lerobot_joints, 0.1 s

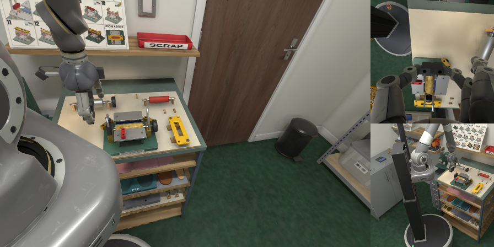R joints -30 34 11 128 -25 23 7, 373 265 961, 0 -1 -100, 72 70 0, 50, tips 0 -38 175, 30 99 175, 0 35 178, -30 99 175. Torso joints 910. Base. Camera 65 -191 1374, 70 26 -66, 45 -88 13
{"j1.pos": -30.2, "j2.pos": 33.9, "j3.pos": 11.2, "j4.pos": 127.7, "j5.pos": -24.7, "j6.pos": 23.4, "j7.pos": 7.3, "grip.pos": 33, "thumb_x.pos": 0.0, "thumb_y.pos": -37.8, "thumb_z.pos": 175.3, "index_x.pos": 30.3, "index_y.pos": 99.4, "index_z.pos": 174.9, "middle_x.pos": 0.0, "middle_y.pos": 35.3, "middle_z.pos": 177.7, "ring_x.pos": -30.3, "ring_y.pos": 99.4, "ring_z.pos": 174.9, "t1.pos": 909.5, "forward.pos": 0.0, "left.pos": 0.0, "turn_left.pos": 0.0}

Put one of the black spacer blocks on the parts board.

{"j1.pos": -35.5, "j2.pos": 41.1, "j3.pos": 7.3, "j4.pos": 126.2, "j5.pos": -24.7, "j6.pos": 15.8, "j7.pos": 13.1, "grip.pos": 23, "thumb_x.pos": 0.0, "thumb_y.pos": -22.1, "thumb_z.pos": 171.4, "index_x.pos": 30.3, "index_y.pos": 99.2, "index_z.pos": 175.0, "middle_x.pos": 0.0, "middle_y.pos": 12.0, "middle_z.pos": 171.2, "ring_x.pos": -30.3, "ring_y.pos": 99.2, "ring_z.pos": 175.0, "t1.pos": 909.6, "forward.pos": 0.0, "left.pos": 0.0, "turn_left.pos": 0.0}
